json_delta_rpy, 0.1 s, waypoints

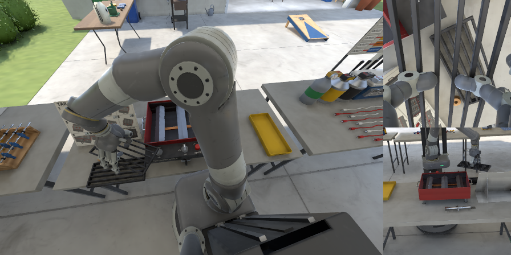R 350 386 202, 0 0 -100, -82 58 0, 24, tips 0 -26 160, 30 95 176, 0 21 161, -30 95 176. Base. Head -15 55. Camera 10 139 774, 55 -15 -82, -26 -97 0

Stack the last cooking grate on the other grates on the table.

{"arm": {"position": {"x": -7.3, "y": 12.8, "z": 0.3}, "rotation": {"roll": 0.1, "pitch": -0.1, "yaw": 4.1}, "grip": 0.06, "thumb": {"thumb_x": 0.0, "thumb_y": 23.2, "thumb_z": -15.5}, "index": {"index_x": 0.0, "index_y": -0.1, "index_z": 0.1}, "middle": {"middle_x": 0.0, "middle_y": -32.7, "middle_z": -23.0}, "ring": {"ring_x": 0.0, "ring_y": -0.1, "ring_z": 0.1}}, "base": {"forward": 0.9, "left": 0.0, "turn_left": 0.0}, "head": {"pan": -0.2, "tilt": 0.0}}
